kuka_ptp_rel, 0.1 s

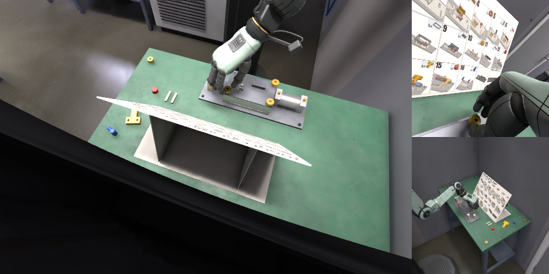R joints -20 7 89 -36 -82 68, 586 65 908, 2 -2 -100, 67 -74 3, 23, tips 20 35 148, 30 77 150, 8 77 149, -13 48 80. Torso joints 817. Base. Camera 978 136 1405, -37 -14 -92, -33 94 -1

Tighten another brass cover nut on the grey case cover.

PTP_REL {A1 0.86, A2 -0.92, A3 1.17, A4 1.58, A5 2.38, A6 -4.44}
GRIP(23.1)
